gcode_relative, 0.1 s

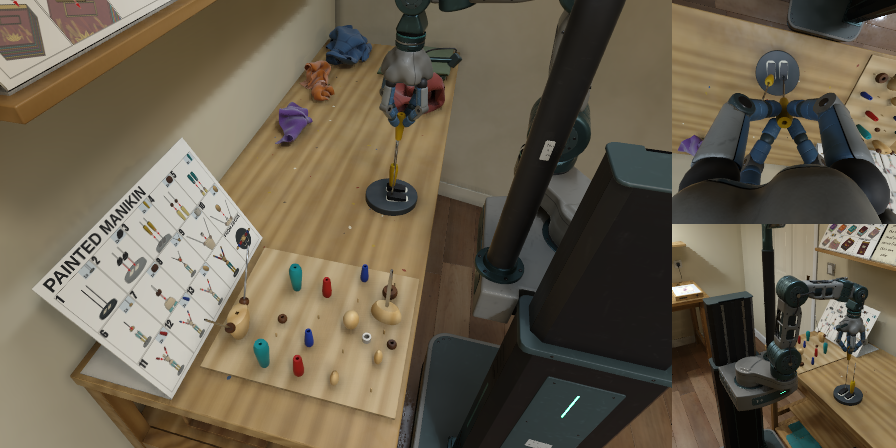R 230 411 259, -1 1 -100, -84 55 1, 17, tips 0 -18 157, 19 0 157, 0 18 157, -18 0 157. Base. Camera -670 307 758, 70 20 -68, 28 -96 0

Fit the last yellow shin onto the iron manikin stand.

G91 G1 X-0.1 Y0.1 Z-2.2 A0.0 B0.0 C0.0 S2.3
